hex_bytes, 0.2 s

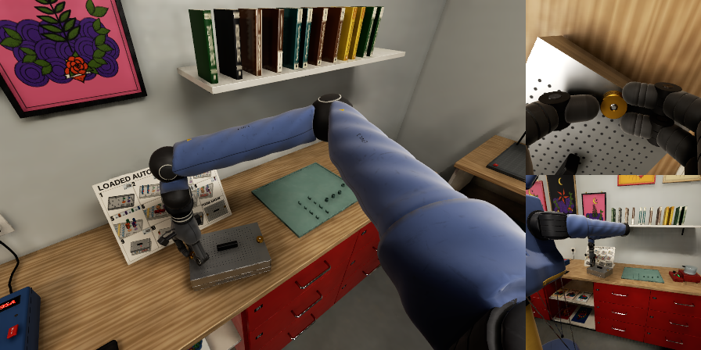R -232 688 492, 0 100 0, -72 0 70, 19, tips 0 -24 158, 15 17 161, -15 17 161. Base. Camera 759, 0 59 81, 100 0 0

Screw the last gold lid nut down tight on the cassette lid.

801807804800800800CA18007D58008008687F280086C7F2800800800
